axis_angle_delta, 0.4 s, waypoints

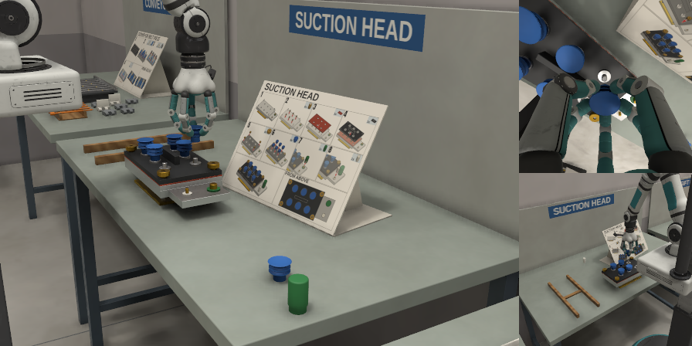R 450 -46 174, 0 0 -100, -31 -95 0, 35, tips 0 -26 146, 23 -8 147, 15 20 147, -15 21 146, -25 -9 146. Base. Camera -186 -1327 526, 51 80 -31, 84 -54 0

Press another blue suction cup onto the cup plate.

position: 0.0 0.1 -2.3; rotation: 0.86 -0.51 0.02 1.2; gripper: 2.1; thumb: 0.0 0.5 -0.2; index: -0.5 0.2 -0.2; middle: -0.4 -0.6 -0.3; ring: 0.4 -0.5 -0.2; little: 0.5 0.2 -0.2
base: 0.0 0.0 0.0
